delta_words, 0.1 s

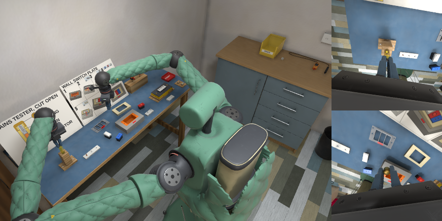R -355 994 1091, 0 100 0, -4 0 100, 18. L -567 989 789, 0 100 0, 70 0 72, 5. Camera 1987, 0 69 73, 100 0 0

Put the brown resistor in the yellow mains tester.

R right 0 close 6 L right 0 tipaway 0 open 15
